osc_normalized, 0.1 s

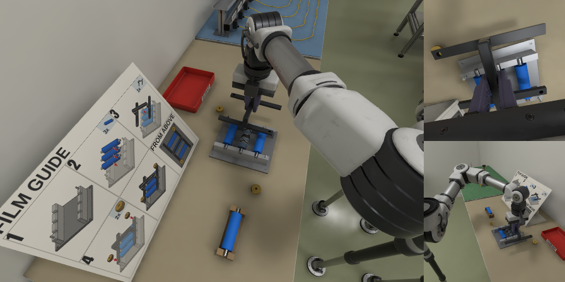R 643 -16 114, 0 0 -100, -100 7 0, 13. Base. Camera 590 429 576, 22 -52 -82, -94 -33 -4

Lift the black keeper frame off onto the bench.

[0.005, -0.089, -0.002, 0.001, 0.001, -0.023, 1.00, 0.000, 0.000, 0.000]
